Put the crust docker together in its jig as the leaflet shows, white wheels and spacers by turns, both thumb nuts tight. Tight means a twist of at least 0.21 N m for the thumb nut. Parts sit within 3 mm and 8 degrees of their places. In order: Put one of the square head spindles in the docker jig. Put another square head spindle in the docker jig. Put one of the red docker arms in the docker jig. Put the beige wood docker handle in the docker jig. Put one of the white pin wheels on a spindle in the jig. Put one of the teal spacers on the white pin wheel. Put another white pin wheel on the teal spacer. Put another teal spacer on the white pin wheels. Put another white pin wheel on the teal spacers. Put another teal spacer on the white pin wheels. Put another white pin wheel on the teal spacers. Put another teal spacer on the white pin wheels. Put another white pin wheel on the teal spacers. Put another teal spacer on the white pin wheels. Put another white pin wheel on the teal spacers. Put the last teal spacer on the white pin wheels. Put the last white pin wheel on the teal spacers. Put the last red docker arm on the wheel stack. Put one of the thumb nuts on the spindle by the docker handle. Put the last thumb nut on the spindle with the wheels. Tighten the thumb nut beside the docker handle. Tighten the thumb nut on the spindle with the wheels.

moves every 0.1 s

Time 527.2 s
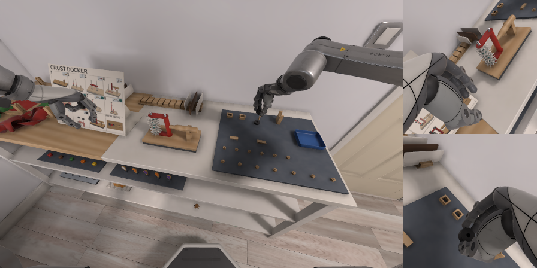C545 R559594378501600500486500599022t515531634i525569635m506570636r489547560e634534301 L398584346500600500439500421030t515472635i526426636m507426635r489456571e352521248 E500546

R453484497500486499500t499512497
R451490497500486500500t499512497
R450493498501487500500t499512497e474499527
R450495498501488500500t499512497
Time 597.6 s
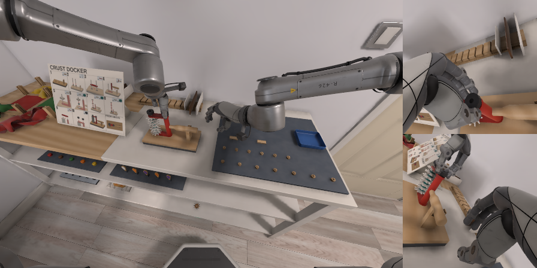C546 R512602363471591531437458565040t514523634i526579635m507579636r489543571e619526314 L461595373500600500523500403022t515470634i526432636m507431635r489453560e400504313 E500546

L499499499500538499500t499485496
L499499499500538499500t499485496
L499499499500538499500t499485496
L499499499500535499500t499485496
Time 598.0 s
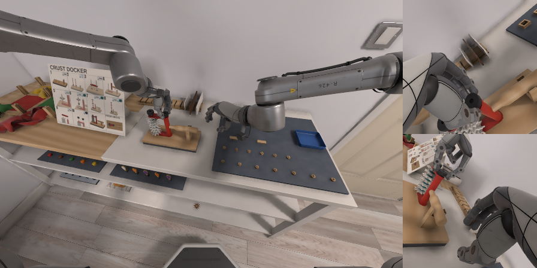C546 R512602363471591531437458565040t514523634i526579635m507579636r489543571e619526314 L461595373499600500468500405022t515470634i526432636m507431635r489453560e387508307 E500546

L499499500500530498500t499485496
L499499500500524498500t499485496
L499499501500517498500t499485496
L499499500499510499500t499485496
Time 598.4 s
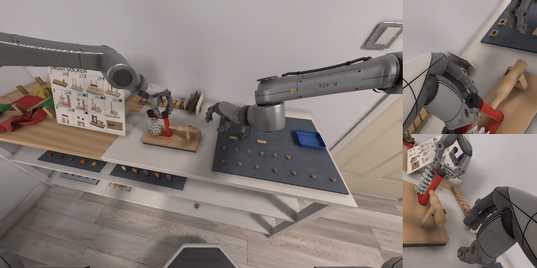C546 R512602363471591531437458565040t514523634i526579635m507579636r489543571e619526314 L461595373500600501440501420022t515470634i526432636m507431635r489453560e379516304 E500546

L501499499499505499500t499485496
Lt499485496
Lt499485496
L500499499t499485496
Lt499493498i499505499m500502499
